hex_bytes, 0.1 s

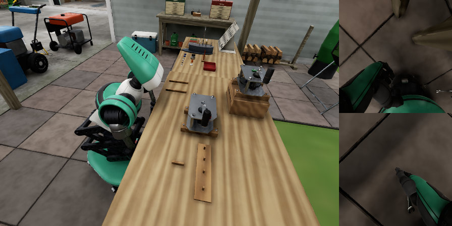R -4 1377 720, 18 71 68, 4 69 -72, 25, tips 55 104 74, 26 141 100, 2 148 108, -17 145 97, -40 123 85. L -108 1177 1265, -16 47 -87, -9 -88 -46, 21, tips 17 -22 107, 17 -72 108, 6 -44 74, -10 -40 66, -22 -39 59. Base. Camera 1447, 3 62 78, 100 -5 0

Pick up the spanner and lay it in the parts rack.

800800800800800800B5D800800800800800800800800800800800800800800800800800800800800800C8D800800800800800800800800800800800800800800800800800800
